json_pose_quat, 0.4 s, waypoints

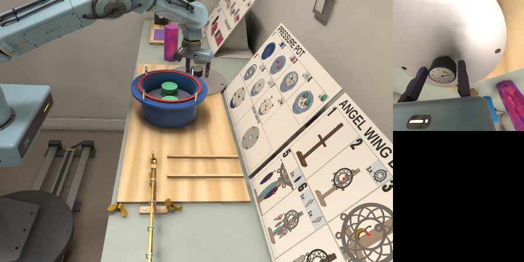R 661 286 47, 0 0 -100, -94 34 0, 62. Base. Camera 565 -737 549, 11 79 -60, 99 -8 8
{"arm": {"position": [0.661, 0.286, 0.047], "rotation": [0.002, 0.573, -0.820, 0.000], "gripper": 0.062}, "base": [0.000, 0.000, 0.000]}

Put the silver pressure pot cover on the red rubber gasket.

{"arm": {"position": [0.661, 0.286, 0.041], "rotation": [0.002, 0.573, -0.819, 0.000]}}
